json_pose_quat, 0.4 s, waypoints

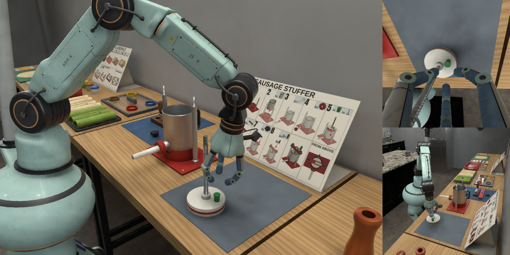R 297 -402 117, -7 19 -98, -66 -75 -10, 34, tips 0 -25 146, 22 13 146, -22 12 146. Base. Camera -196 -913 566, 57 72 -40, 78 -62 -3
{"arm": {"position": [0.297, -0.402, 0.117], "rotation": [0.078, -0.932, 0.347, 0.064], "gripper": 0.034, "thumb": [0.000, -0.025, 0.146], "index": [0.022, 0.013, 0.146], "middle": [-0.022, 0.012, 0.146]}, "base": [0.000, 0.000, 0.000]}

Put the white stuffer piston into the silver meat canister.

{"arm": {"position": [0.290, -0.390, 0.169], "rotation": [0.034, -0.938, 0.345, 0.030], "gripper": 0.035}}
